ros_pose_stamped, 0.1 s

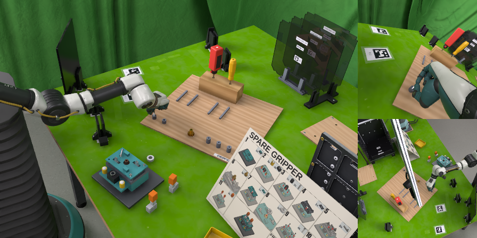R 654 -54 49, 4 20 -98, 84 53 14, 0, tips 18 38 106, 19 52 107, 7 44 65, -10 42 58, -21 41 53. Base. Camera 187 -1209 1088, 34 67 -66, 90 -43 3
pose: {position: {x: 0.6544, y: -0.0544, z: 0.0486}, orientation: {x: -0.475, y: -0.874, z: -0.097, w: 0.032}}
gripper: {position: 0.0000}
thumb: {thumb_x: 0.0180, thumb_y: 0.0383, thumb_z: 0.1060}
index: {index_x: 0.0192, index_y: 0.0520, index_z: 0.1072}
middle: {middle_x: 0.0068, middle_y: 0.0441, middle_z: 0.0652}
ring: {ring_x: -0.0098, ring_y: 0.0425, ring_z: 0.0579}
little: {little_x: -0.0215, little_y: 0.0410, little_z: 0.0527}
base: {forward: 0.0000, left: 0.0000, turn_left: 0.000}

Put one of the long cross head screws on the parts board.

pose: {position: {x: 0.6547, y: -0.0540, z: 0.0438}, orientation: {x: -0.476, y: -0.874, z: -0.097, w: 0.032}}
thumb: {thumb_x: 0.0187, thumb_y: 0.0406, thumb_z: 0.1050}
index: {index_x: 0.0199, index_y: 0.0495, index_z: 0.1052}
middle: {middle_x: 0.0068, middle_y: 0.0441, middle_z: 0.0651}
ring: {ring_x: -0.0098, ring_y: 0.0425, ring_z: 0.0577}
little: {little_x: -0.0214, little_y: 0.0410, little_z: 0.0527}
base: {forward: 0.0000, left: 0.0001, turn_left: 0.000}
